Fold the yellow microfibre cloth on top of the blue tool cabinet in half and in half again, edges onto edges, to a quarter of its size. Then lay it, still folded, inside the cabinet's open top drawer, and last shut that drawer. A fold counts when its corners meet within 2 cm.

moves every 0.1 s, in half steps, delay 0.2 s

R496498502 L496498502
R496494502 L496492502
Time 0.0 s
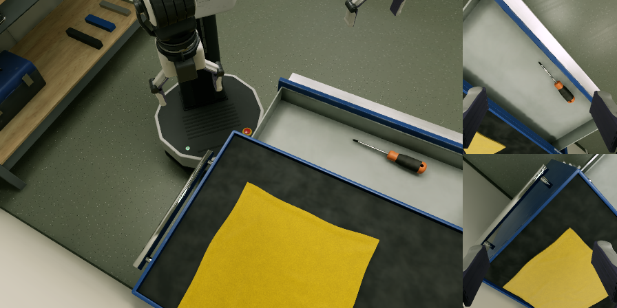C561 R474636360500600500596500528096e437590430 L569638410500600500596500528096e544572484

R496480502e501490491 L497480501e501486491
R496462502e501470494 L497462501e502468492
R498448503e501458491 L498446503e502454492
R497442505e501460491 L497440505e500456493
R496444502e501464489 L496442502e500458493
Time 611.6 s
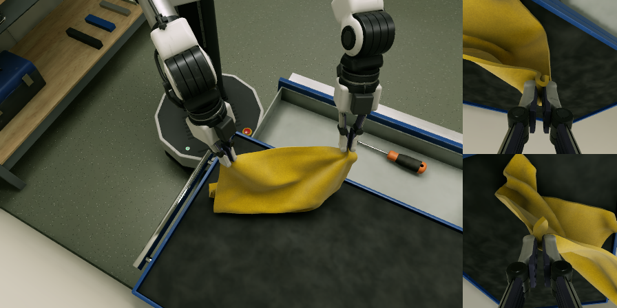C561 R490658338521596482566499575005e442591417 L551657343499590456600500498004e533588442

R495408529500506488500 L504410514497508498500
R494410531499506490500 L503410518497506498500
R494412531498504492500 L502410520496506500500
R493410533496502491500 L499410525495504501500
R489410535495502493500 L498410531493502500500
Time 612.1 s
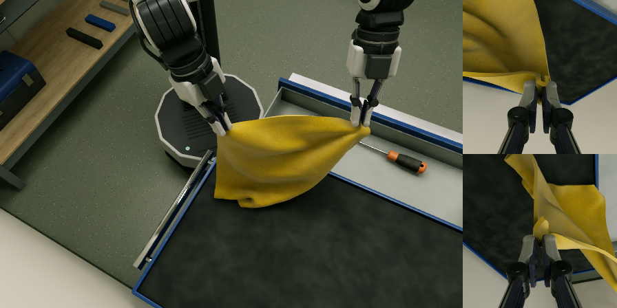C561 R488635343529593479569494572005e438577426 L552635345497589454600499492004e533581447

R488410537494502494500 L496410535493500500500
R489414535495500497500 L495414534493500500500
R491432527497500498500 L496432528495500501500
R493454517498500496500 L496454519
R495478509 L499478509498500499500
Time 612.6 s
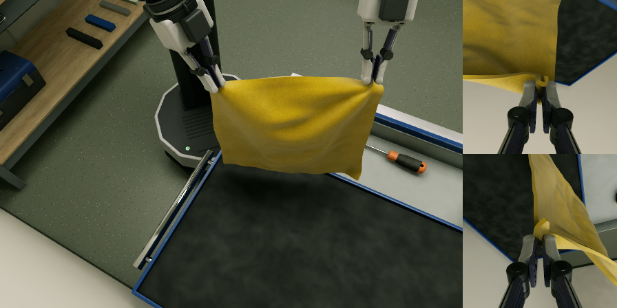C561 R486613351534591475570494571005e435566437 L552613351496586449600499491004e533571456

hold
hold
hold
L497496505
hold
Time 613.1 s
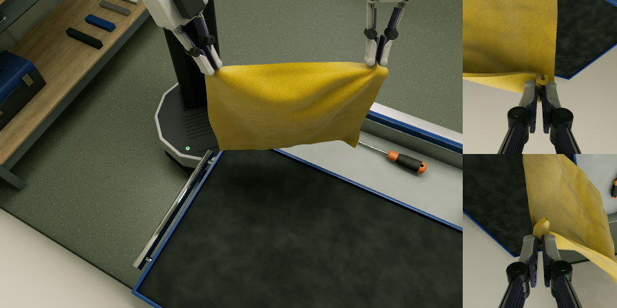C561 R486608353535590474570493571005e434564440 L552608353496585447600499491004e533569459

hold
L495498504
hold
hold
hold
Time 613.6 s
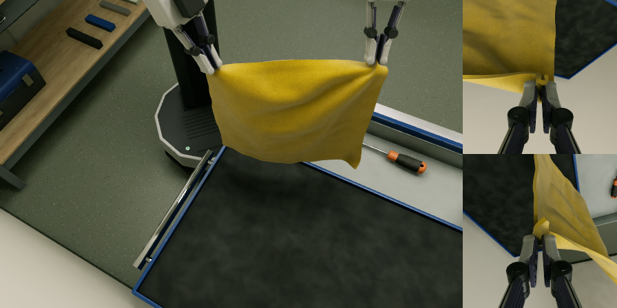C561 R486608353535590474570493571005e434564440 L552607354496585447600499491004e532569459

hold
hold
hold
hold
hold
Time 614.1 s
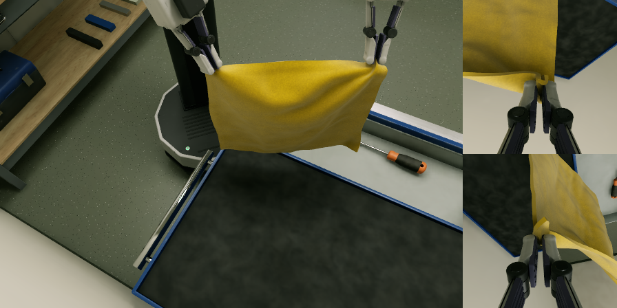C561 R486608353535590474570493571005e434564440 L552607354496585447600499491004e532568459

hold
hold
hold
hold
hold
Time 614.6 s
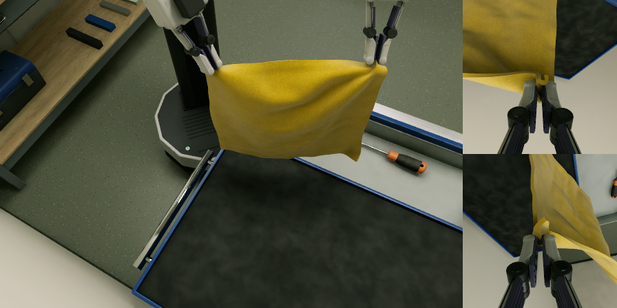C561 R486608353535590474570493571005e434564440 L552607354496585447600499491004e532568459

hold
hold
hold
hold
hold
